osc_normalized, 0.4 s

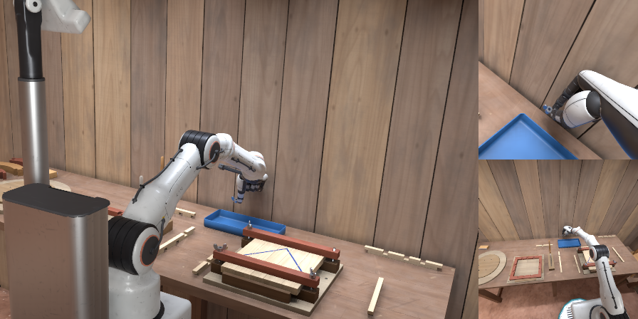R 943 101 93, 23 27 -94, 94 20 29, 0, tips 22 56 176, 24 75 179, 9 64 89, -15 61 79, -31 59 72. Base. Camera -825 -661 790, 88 39 -27, 42 -91 6

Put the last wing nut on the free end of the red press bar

[-0.016, -0.561, 0.065, -0.025, 0.059, -0.407, 1.00, 0.000, 0.000, 0.000, 0.000, 0.000, 0.000, 0.000, 0.000, 0.000, 0.000, 0.000, 0.000, 0.000, 0.000, 0.000, 0.000, 0.000, 0.000]
